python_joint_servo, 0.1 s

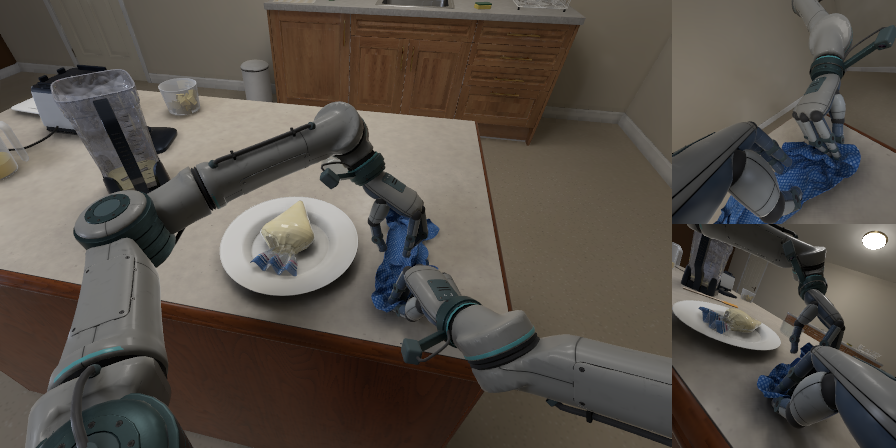R joints 116 20 60 117 -143 -32 116, 450 167 930, 8 40 -91, 70 63 34, 0, tips 15 42 123, 21 53 121, 5 49 124, -12 47 120, -28 50 106. L joints 86 65 102 90 -27 -91 -19, 522 214 976, -16 -15 -98, -31 95 -9, 27, tips 15 -23 122, 21 -66 123, 4 -65 123, -13 -67 120, -28 -70 107. Torso joints 757. Camera 117 50 1419, 59 44 -68, 59 -81 0
right.servo_j([2.031, 0.350, 1.039, 2.049, -2.497, -0.553, 2.022])
right.gripper.move(0.000)
right.move_thumb(0.015, 0.042, 0.123)
right.move_index(0.021, 0.053, 0.121)
right.move_middle(0.005, 0.049, 0.124)
right.move_ring(-0.012, 0.047, 0.120)
right.move_little(-0.028, 0.050, 0.106)
left.servo_j([1.497, 1.136, 1.775, 1.573, -0.470, -1.584, -0.332])
left.gripper.move(0.027)
left.move_thumb(0.015, -0.023, 0.122)
left.move_index(0.021, -0.066, 0.123)
left.move_middle(0.004, -0.065, 0.123)
left.move_ring(-0.013, -0.067, 0.120)
left.move_little(-0.028, -0.070, 0.107)
torso.move(0.757)

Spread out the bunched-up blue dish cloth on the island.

right.move_thumb(0.016, 0.057, 0.116)
right.move_index(0.021, 0.046, 0.118)
right.move_middle(0.004, 0.044, 0.121)
right.move_ring(-0.012, 0.048, 0.120)
right.move_little(-0.027, 0.050, 0.106)
left.servo_j([1.481, 1.168, 1.766, 1.617, -0.476, -1.552, -0.346])
left.gripper.move(0.013)
left.move_thumb(0.016, -0.037, 0.118)
left.move_index(0.021, -0.057, 0.121)
left.move_middle(0.004, -0.061, 0.121)
left.move_ring(-0.013, -0.066, 0.120)
left.move_little(-0.028, -0.067, 0.107)
